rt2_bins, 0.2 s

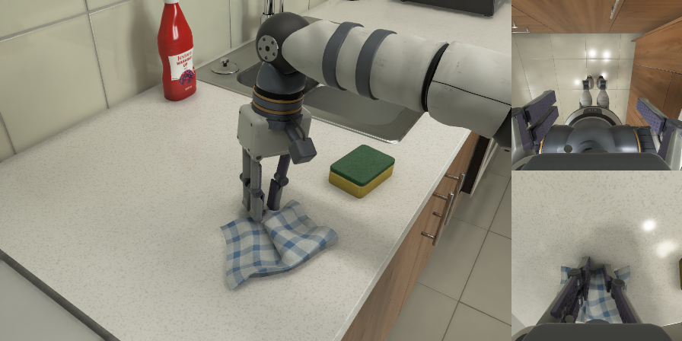R 281 -610 34, 9 -5 -99, -87 48 -10, 22. L 280 -21 217, 0 0 -100, 0 -100 0, 120. Camera 699 -331 456, -66 -46 -59, -58 82 0

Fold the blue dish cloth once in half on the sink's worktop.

0 128 128 131 128 128 128 209 128 128 128 128 128 128 0
